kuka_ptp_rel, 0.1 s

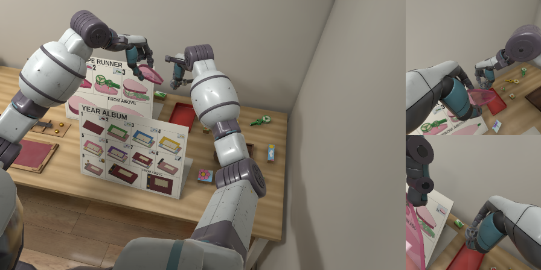R joints 57 16 -32 70 41 -68 22, 881 -57 218, -4 32 -95, 99 15 1, 20, tips 21 30 153, 22 86 155, 9 56 79. L joints 62 23 -39 91 49 -81 31, 783 30 348, -7 -25 -97, -96 28 -1, 31, tips 22 -22 153, 22 -91 155, 8 -56 78. Torso joints 569. Base. Camera -3 -238 1007, 61 4 -79, 9 -100 1

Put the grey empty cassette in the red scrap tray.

R: PTP_REL {A1 -0.52, A2 0.49, A3 0.10, A4 -1.71, A5 4.32, A6 0.28, A7 -6.79}
R: GRIP(5.2)
L: PTP_REL {A1 -0.05, A2 0.06, A3 0.04, A4 0.03, A5 0.05, A6 0.02, A7 -0.03}
L: GRIP(15.6)
